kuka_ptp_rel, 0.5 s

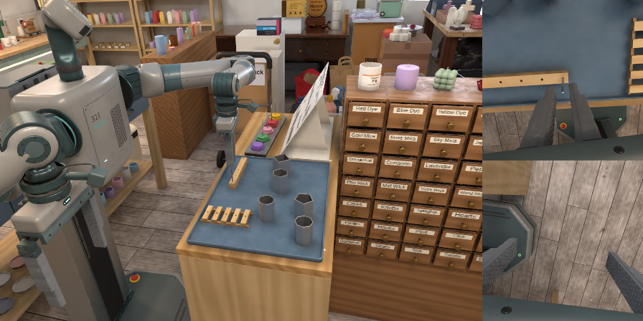R joints 103 94 -71 135 -66 113 -134, 306 -472 238, 0 0 -100, 0 -100 0, 128. L joints 86 37 -79 130 93 -99 94, 449 135 117, 0 0 -100, 1 -100 0, 20. Torso joints 688. Camera 703 -872 715, -18 85 -50, 98 18 -6

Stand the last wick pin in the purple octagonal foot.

L: PTP_REL {A1 -1.67, A2 0.11, A3 -1.05, A4 0.11, A5 -2.35, A6 0.71, A7 -0.23}
